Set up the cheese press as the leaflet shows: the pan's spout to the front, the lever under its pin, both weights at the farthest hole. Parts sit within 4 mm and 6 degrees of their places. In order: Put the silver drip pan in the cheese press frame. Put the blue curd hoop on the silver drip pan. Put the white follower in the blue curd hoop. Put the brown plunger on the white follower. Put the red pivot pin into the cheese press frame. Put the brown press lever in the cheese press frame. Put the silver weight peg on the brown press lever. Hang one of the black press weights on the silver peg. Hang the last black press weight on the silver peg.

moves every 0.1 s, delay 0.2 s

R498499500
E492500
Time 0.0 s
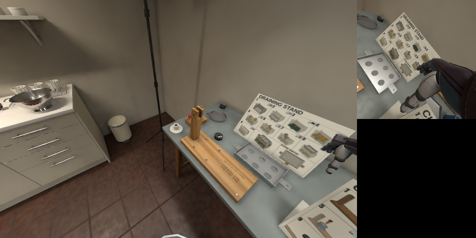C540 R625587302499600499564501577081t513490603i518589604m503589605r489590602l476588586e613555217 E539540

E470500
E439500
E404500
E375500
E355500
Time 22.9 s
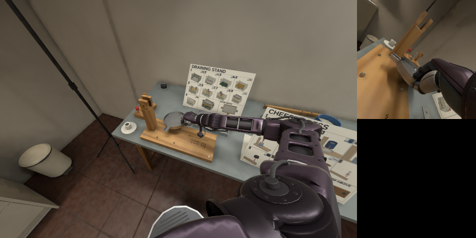C548 R510631357468591524425460553000t513536603i519545605m505544605r491536547l482535542e593574299 E476548

R491516476505491503500
R492513482504493502500
R494509487502496502500
R496504494501498501500
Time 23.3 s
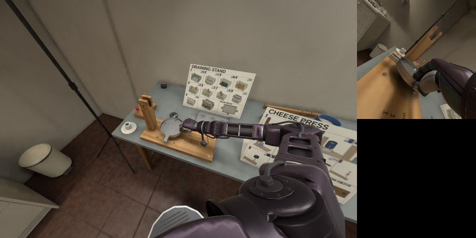C548 R507637347460589524420454538000t513536603i519545605m505544605r491536547l482535542e593580295 E476548

R498501497
Rm498477482
hold
R499499499500500501500
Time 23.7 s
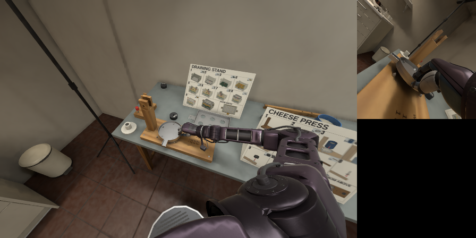C548 R506639346460588524420453537000t513536603i519545605m505544605r491536547l482535542e593581295 E476548

hold
hold
hold
R499500500
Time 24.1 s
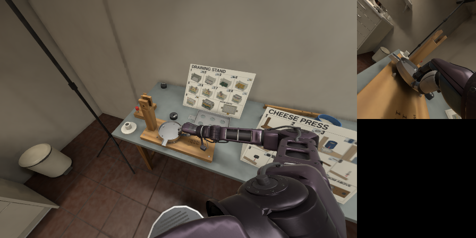C548 R506639346459588524420453537000t513536603i519545605m505544605r491536547l482535542e593581295 E476548

R498501501
R496503501499500501500
R495504502
R495504502499501501500
R496504501
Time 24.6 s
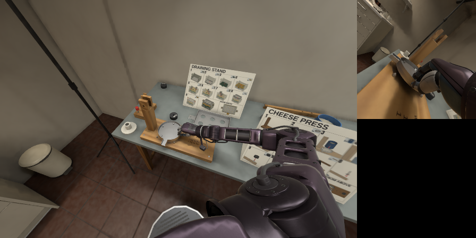C548 R505640346458588523420452537000t513536603i519545605m505544605r491536547l482535542e592582296 E476548

R497505500
R498505500500500500500
R499505500
R499505500
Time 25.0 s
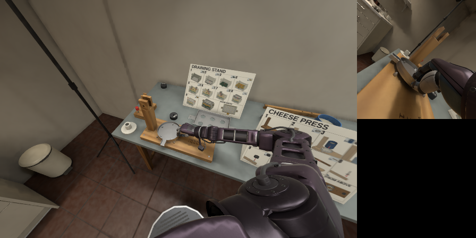C548 R504642347458588523421453538000t513536603i519545605m505544605r491536547l482535542e590584296 E476548

R499505499
R500504499
R500502499
hold
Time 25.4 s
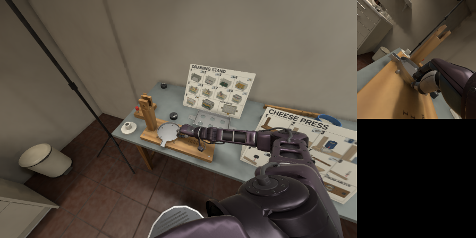C548 R504644347458588523421453538000t513536603i519545605m505544605r491536547l482535542e590585296 E476548

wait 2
R499501500t503521490i497486493m499482488
Rt501507497i499495498m500493496
Rt500499500i499501500m500501500
R499502499t499497500i497503500m500503500
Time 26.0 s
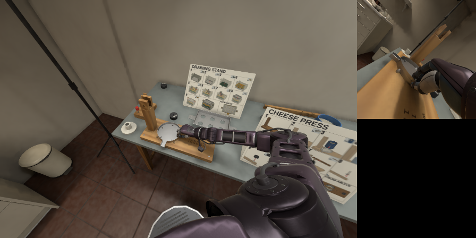C548 R504644347458588523421452538000t513535603i521545605m505544606r491536547l482535542e589585296 E476548

Rt499495500i499504500m499505500
Rt500492501i500506500m500507499r500498502l500499503
Rt500490501r500499503
Rt500489502i500502500m500503500r500498505l501498505
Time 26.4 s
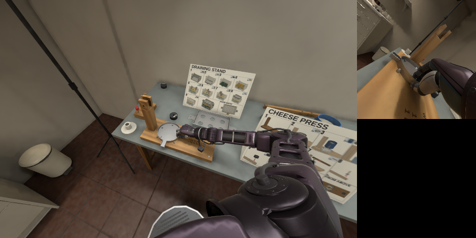C548 R504645347458588523421452538004t513533603i519550605m505549606r491536547l482535543e589585296 E476548

Rt500489502r500500504l500499502
R500500499t500488503r500500502l501498503
R500497499t500488503r500500502
R500491499499501499500t500487503
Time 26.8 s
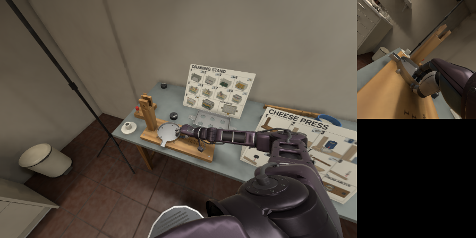C548 R504644347458588523421452538010t513530603i519552605m505553605r491535552l482533547e589585296 E476548

R500484499r500500502l500500501
R500475499498502498500
R500467500497505496500t500504500
R501461500495508494500t500508499r500499501l500501501e510476501
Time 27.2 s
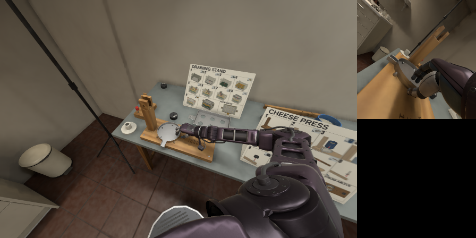C548 R504639347459589522421454540022t513518606i519552605m505553605r491534554l482532549e591581296 E476548

R503456502494511492500
R506454503492512490500
R508451504491514490500i501500500
R509450506491514490500
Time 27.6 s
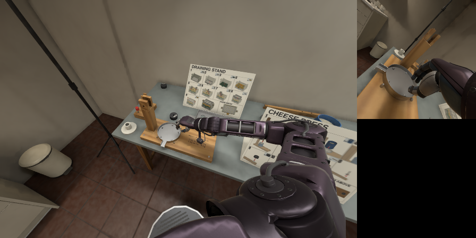C548 R506622348473594519423467555014t513526605i519552605m505552605r491533555l482533550e594572297 E476548

R511448508491515491500
R513448511492515492500
R515446513492517493500
R515446514492517493500
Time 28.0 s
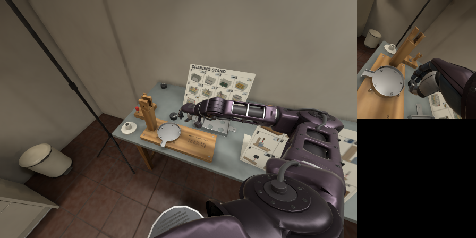C548 R511605351486598513432481571014t513526605i520552605m505552605r491533555l482533550e595564299 E476548

R515446515492517494500
R514449515492516494500e487483515
R513452514493516494500e486478516
R511460512494513495500e488475513
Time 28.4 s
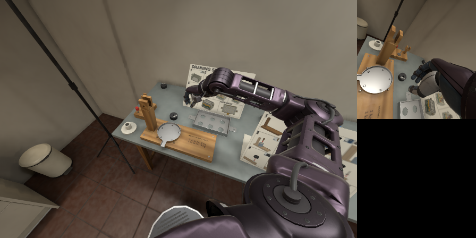C548 R518586356495600504448494585014t513526605i520552605m505552605r491533555l482533550e591559304 E476548

R508472507496509496500e493477507
R505482504498505498500
R502493501499503499500
hold
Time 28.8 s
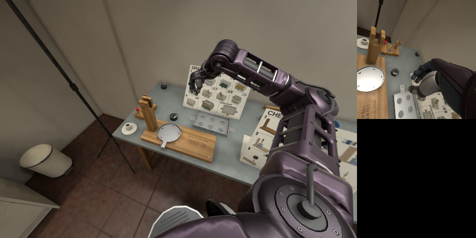C548 R522577359500600498460502592014t513526605i520552605m505552605r491533555l482533550e588554307 E476548

hold
hold
hold
hold
Re502495499 E492500
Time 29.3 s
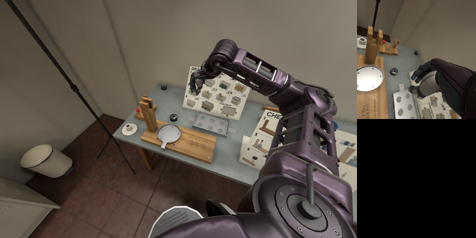C548 R522577360500600498461502592014t513526605i520552605m505552605r491533555l482533550e588554308 E476548

E469499
R499499499 E436497
E401494
E375492
E363492
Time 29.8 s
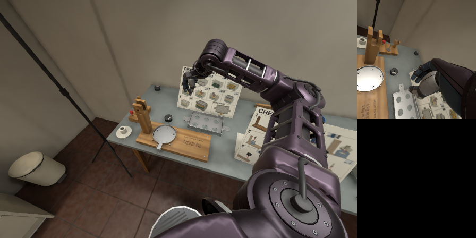C548 R503577361501600498448502585014t513526605i520552605m505552605r491533555l482533550e576553319 E468548

E368492
E389494
E422495
hold
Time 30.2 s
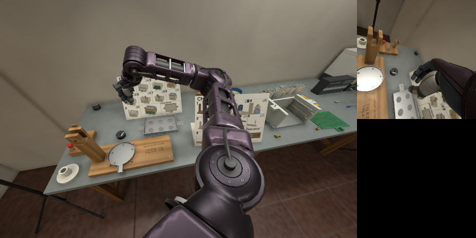C546 R428578338502600499409502541014t513526605i520552605m505552605r491533555l482533550e512554344 E434545

hold
hold
hold
hold
